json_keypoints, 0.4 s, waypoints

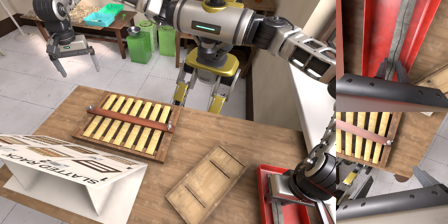R 468 -344 173, 0 -1 -100, 70 -71 1, 110. L 513 412 21, 0 0 -100, 28 -96 0, 25. Base. Camera 754 202 553, -54 -32 -77, -49 87 -2
{"right": {"points": [467.9, -342.6, 292.6, 422.4, -297.9, 172.0, 513.8, -390.4, 173.3]}, "left": {"points": [512.9, 412.2, 141.2, 519.1, 390.8, 21.2, 506.2, 433.9, 21.3]}, "base": [0.0, 0.0, 0.000]}

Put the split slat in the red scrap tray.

{"left": {"points": [513.0, 412.2, 134.6, 518.3, 393.7, 14.6, 507.2, 431.1, 14.7]}}
